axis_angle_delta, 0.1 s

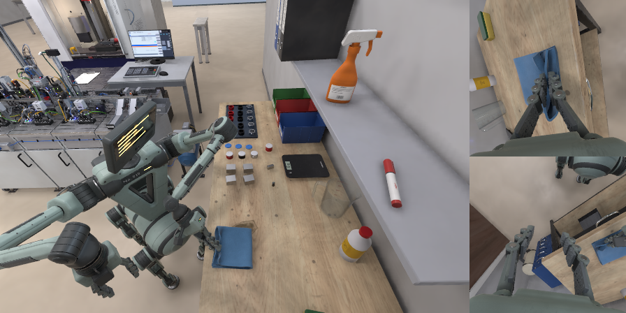R 509 -227 185, 0 0 -100, 5 100 0, 58. L 566 52 36, 62 20 -76, -56 -56 -61, 4. Camera 879 -119 826, -53 50 -69, 71 71 -4

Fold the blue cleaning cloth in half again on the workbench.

right position: 0.0 0.0 0.0
left rotation: 0.72 -0.69 -0.02 0.1; gripper: 1.8
